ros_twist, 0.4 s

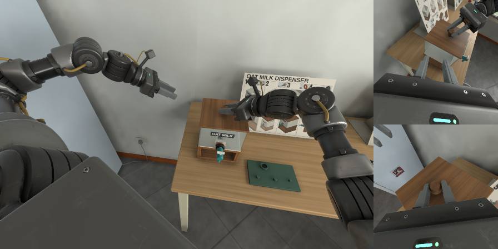R 601 233 244, 9 83 -55, 99 -11 0, 29. L 494 410 304, 61 -55 -58, -67 -74 0, 34. Base. Camera 115 50 654, 56 43 -71, 61 -79 0

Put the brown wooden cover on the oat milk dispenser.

right_twist: {linear: {x: -0.001, y: 0.001, z: -0.001}, angular: {x: -0.01, y: 0.00, z: 0.00}}
right_gripper: {position: 0.050}
left_twist: {linear: {x: 0.000, y: 0.000, z: 0.000}, angular: {x: 0.00, y: 0.00, z: 0.00}}
left_gripper: {position: 0.034}
cmd_vel: {linear: {x: 0.000, y: 0.000}, angular: {z: 0.000}}
